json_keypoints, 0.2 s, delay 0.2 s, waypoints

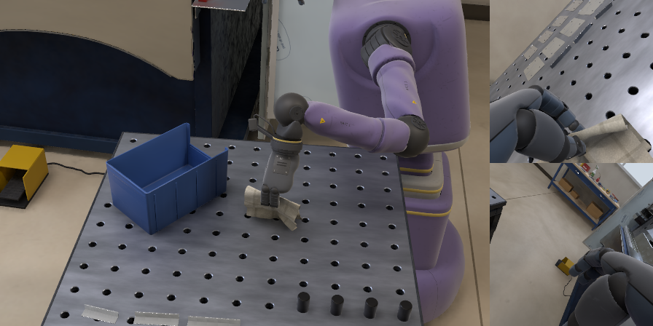R 412 37 1049, 0 0 -100, 100 0 0, 83, tips 17 -11 104, 26 92 107, 7 92 107. L 336 723 893, 1 -22 -98, -4 -98 22, 0, tips 17 -32 107, 26 -44 108, 7 -44 108. Camera 217 1809 1815, 13 -79 -60, -98 -18 2
{"right": {"points": [412.4, 37.3, 1168.5, 360.9, 37.1, 1048.6, 463.5, 37.1, 1048.5], "thumb": [16.7, -10.7, 104.2], "index": [26.3, 91.8, 106.6], "middle": [7.2, 91.8, 106.6]}, "left": {"points": [335.2, 749.1, 1010.1, 335.5, 713.3, 895.1, 336.4, 732.8, 890.8], "thumb": [16.7, -31.9, 106.9], "index": [26.3, -44.1, 107.7], "middle": [7.2, -44.1, 107.7]}}

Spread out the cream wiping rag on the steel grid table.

{"right": {"points": [412.2, 36.8, 1168.6, 360.8, 36.6, 1048.6, 463.4, 36.6, 1048.5]}, "left": {"points": [338.7, 803.8, 966.8, 338.7, 764.0, 853.2, 339.5, 783.4, 848.2], "thumb": [17.8, -43.5, 103.2], "index": [26.3, -37.2, 104.6], "middle": [7.2, -39.2, 105.6]}}
